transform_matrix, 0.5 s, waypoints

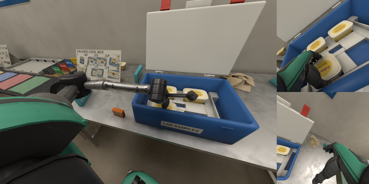R 545 -211 1332, 0 0 -100, 100 0 0, 96, tips 15 -12 123, 21 106 124, 4 106 125, -13 107 122, -28 104 102. L 439 139 898, -1 -9 -100, -95 -31 4, 79, tips 15 -3 124, 20 -99 126, 3 -94 126, -13 -94 122, -27 -93 108. Base. Head 35 35. Camera 133 51 1287, 58 47 -66, 57 -82 -8
right matrix: 0.000 1.000 0.000 0.545 1.000 0.000 0.000 -0.211 0.000 0.000 -1.000 1.332; gripper: 0.096; thumb: 0.015 -0.012 0.123; index: 0.021 0.106 0.124; middle: 0.004 0.106 0.125; ring: -0.013 0.107 0.122; little: -0.028 0.104 0.102
left matrix: 0.311 -0.950 -0.009 0.439 -0.947 -0.310 -0.087 0.139 0.080 0.035 -0.996 0.898; gripper: 0.079; thumb: 0.015 -0.003 0.124; index: 0.020 -0.099 0.126; middle: 0.003 -0.094 0.126; ring: -0.013 -0.094 0.122; little: -0.027 -0.093 0.108
base: 0.000 0.000 0.000
head: 0.612 0.612

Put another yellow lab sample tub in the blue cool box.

right matrix: 0.000 1.000 -0.001 0.546 1.000 0.000 0.000 -0.211 0.000 -0.001 -1.000 1.332
left matrix: 0.311 -0.950 -0.011 0.440 -0.947 -0.309 -0.087 0.138 0.079 0.038 -0.996 0.898; gripper: 0.086; thumb: 0.014 0.001 0.124; index: 0.021 -0.105 0.125; middle: 0.003 -0.098 0.126; ring: -0.013 -0.099 0.122; little: -0.027 -0.098 0.106
